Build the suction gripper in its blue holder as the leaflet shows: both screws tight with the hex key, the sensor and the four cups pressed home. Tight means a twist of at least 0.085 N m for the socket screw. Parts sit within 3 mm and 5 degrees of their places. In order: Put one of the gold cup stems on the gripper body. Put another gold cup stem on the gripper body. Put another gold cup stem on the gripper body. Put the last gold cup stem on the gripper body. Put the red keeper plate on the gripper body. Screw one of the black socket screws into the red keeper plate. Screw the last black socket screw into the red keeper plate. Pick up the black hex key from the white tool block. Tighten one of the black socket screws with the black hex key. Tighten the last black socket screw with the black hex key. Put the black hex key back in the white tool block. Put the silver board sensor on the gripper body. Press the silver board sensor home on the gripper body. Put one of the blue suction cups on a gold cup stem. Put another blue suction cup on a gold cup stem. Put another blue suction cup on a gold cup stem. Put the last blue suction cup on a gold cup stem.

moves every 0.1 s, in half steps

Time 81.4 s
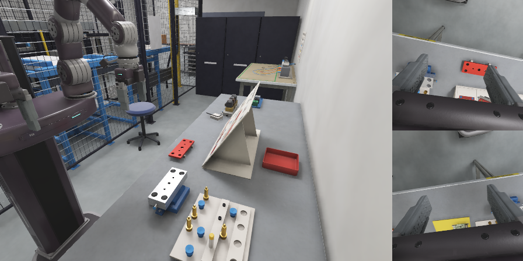C528 R401556342500600500535500594094e349466371 L445565421500600500535500594094e396471451

R497498501 L497498501
B503504505
B511514519
B520526535
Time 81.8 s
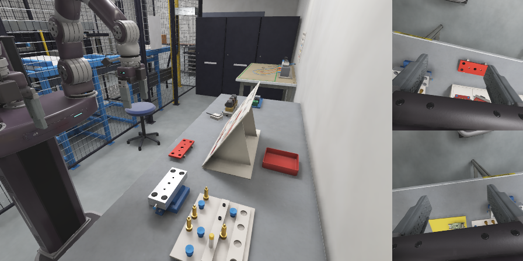C528 R407556345501600501532499595094e353466373 L448565426501600501532499595094e398471454

B527536549
B531542556
R506500505 L506502505 B531543557
B527538550
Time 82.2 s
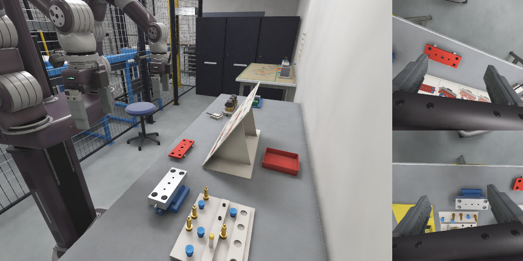C528 R440556372499600500516500599094e378466388 L467566458499600500516500599094e410471474

B521528538
B511515521
B507506510
B515505513
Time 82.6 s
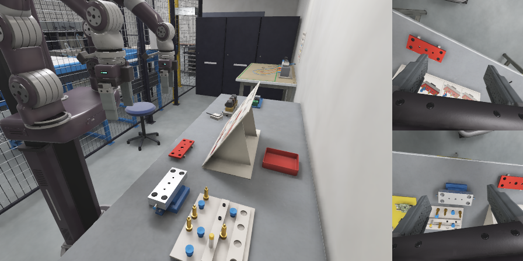C528 R448556381500600500510500600094e389465396 L470565469500600500510500600094e414470485

B528509524
B541515536
B550520544
B554522547
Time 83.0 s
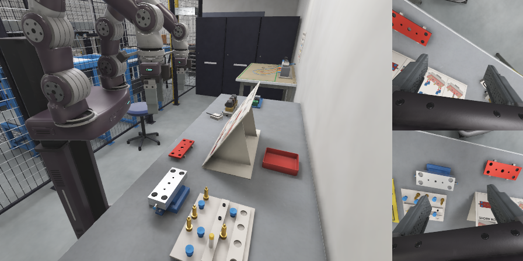C528 R476556396500600500499500600094e412466403 L487566486500600500499500600094e428471494

B553521547
B547518542
B538515534
B526510524
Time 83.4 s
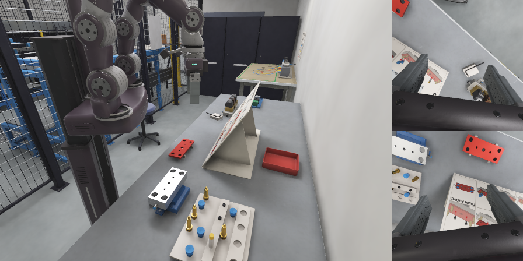C528 R500556415500600500487500599094e437465415 L501566505500600500487500599094e441470507

B512505511
hold
hold
hold
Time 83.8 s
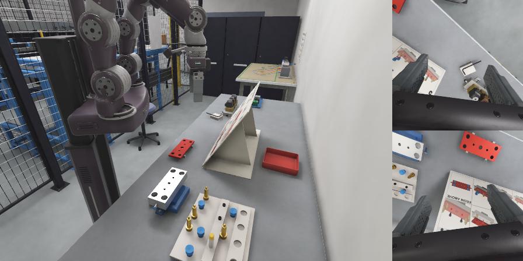C528 R501556416500600500486500599094e440465417 L501565506500600500486500599094e443470509

hold
hold
hold
hold
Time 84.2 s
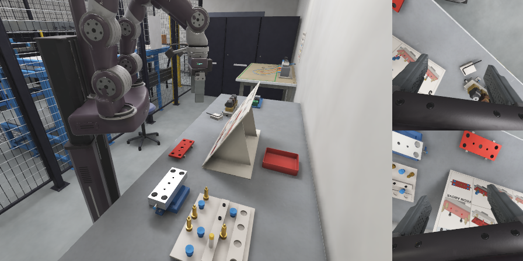C528 R502556416500600500486500599094e441466417 L502566507500600500486500599094e444471509

hold
hold
R501510489500500500460 L494512504500504500460
R502524477500500500460 L490524507500506500460
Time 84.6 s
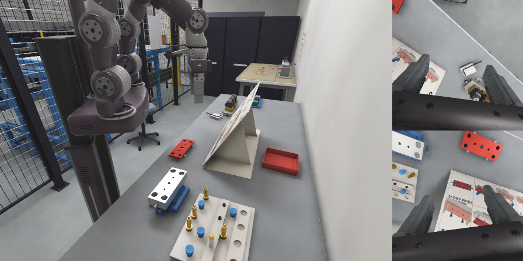C528 R502558414500600500486500599068e442466417 L501567507500600500488500599074e444471509

R503544455500500500460 L490526507500506500460
R506564434500500500474 L490522507500506500471
R507580419 L492512503
R508590411 L496502500
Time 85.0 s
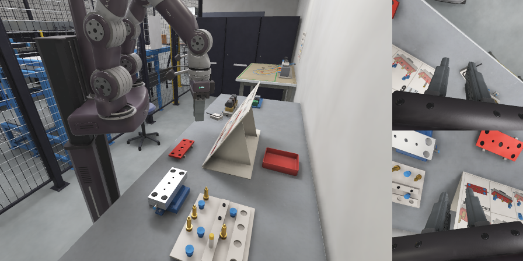C528 R504573400499600501486499599028e452469413 L500571508500600500491500600030e445472510

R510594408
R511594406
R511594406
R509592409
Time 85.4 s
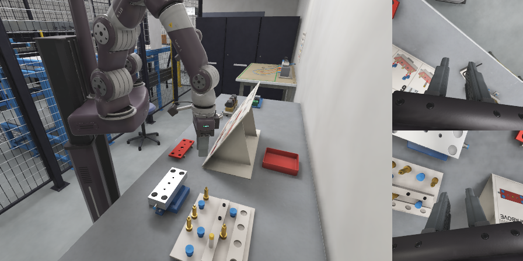C528 R506594380499600502486498599028e468479399 L500571508500600500491500600030e445471510

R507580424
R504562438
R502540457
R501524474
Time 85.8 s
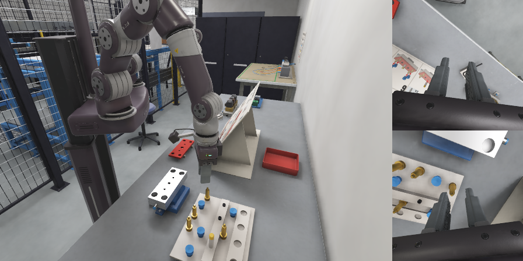C528 R508605368499600501486499599028e476489388 L500571508500600500491500600030e445471510

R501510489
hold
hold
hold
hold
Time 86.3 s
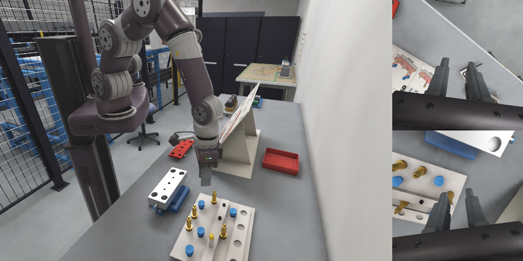C528 R508607367500600500486500599028e477491387 L500571508500600500491500600030e445471510

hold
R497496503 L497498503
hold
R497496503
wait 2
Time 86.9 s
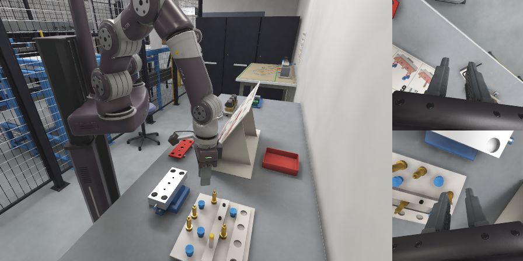C528 R508606367500600500486500599028e477490387 L500571508500600500491500600030e445471510

R510504493
R523512484
R532522478
R535528477499500497500
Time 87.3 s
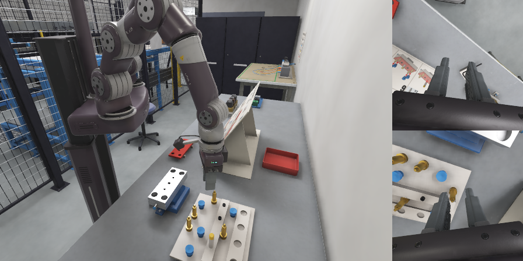C528 R512609364499600500486500599028e480494385 L500571508500600500491500600030e445471510

R525532485499500497500
R509534495
R500532500
R497526501
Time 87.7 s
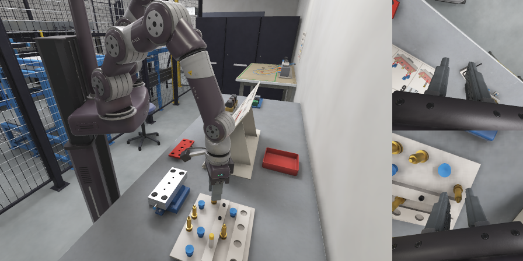C528 R516617362500600500486500599028e484501382 L500571508500600500491500600030e445471510

R500512500
R499502502
hold
R497498501500500500472
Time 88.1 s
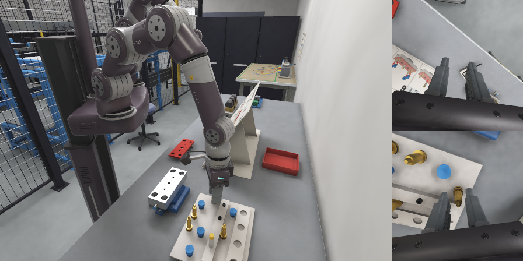C528 R516619362500600500486500599028e485502382 L500571508500600500491500600030e445471510

R497498501
hold
hold
hold
hold
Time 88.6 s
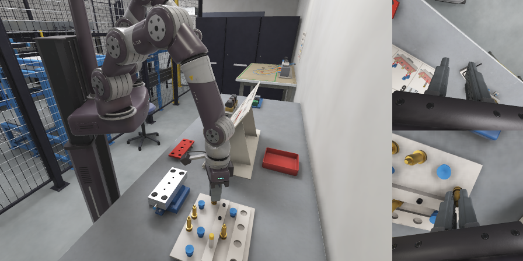C528 R516619362500600500486500599011e485502382 L500571508500600500491500600030e445471510

R499486502
R499470502
R499444502
R497422501
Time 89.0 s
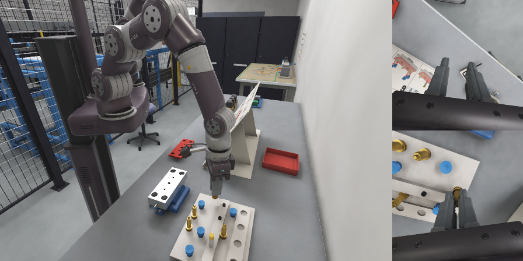C528 R516611362500600500486500599011e483498383 L500571508500600500491500600030e445471510

R494416504
R490422507
R482444509
R471466515
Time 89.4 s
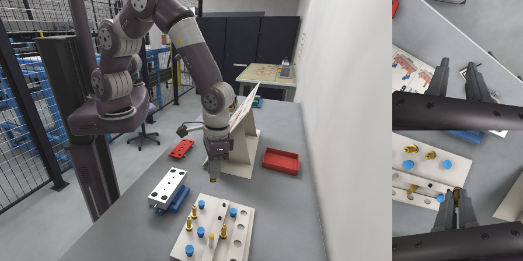C528 R514597363500600500486500599011e475488388 L500571508500600500491500600030e445471510

R451476526500502500500
R430478536
R411480549
R401484557501496503500
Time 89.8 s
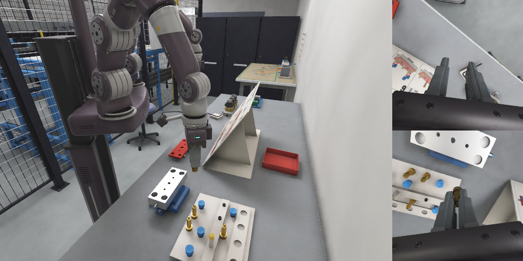C528 R498593372501600499487501599011e466480393 L500571508499600500491500600030e445471510

R409498559
R424510555
R445514543
R463514531
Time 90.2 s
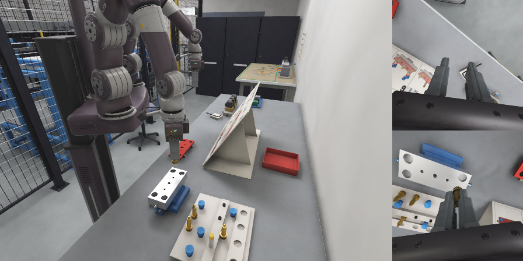C528 R484595382500600500485500599011e458475399 L500571508500600500491500600030e445471510

R480522519500502500500
R489530510
R494530504
R497522501
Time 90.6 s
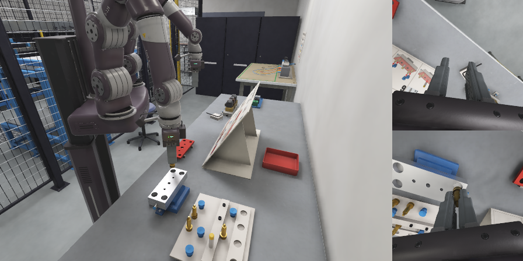C528 R482601384500600500486500599011e461478397 L500571508500600500491500600030e445471510

R499510502
hold
hold
R497498501
hold
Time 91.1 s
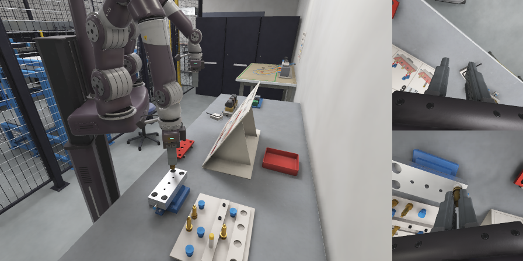C528 R482602384500600500486500599011e462479397 L500571508500600500491500600030e445471510

R499502502
R499506502
R499508502
R499508502
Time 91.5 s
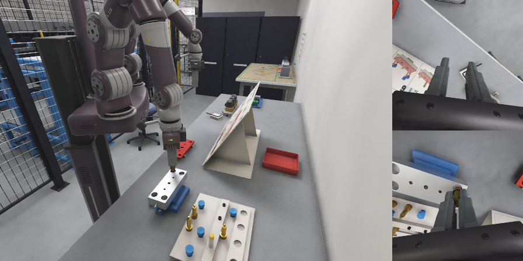C528 R482604384500600500486500599011e463480396 L500571508500600500491500600030e445471510

R499506502
R497504501
R497504501
R497504501
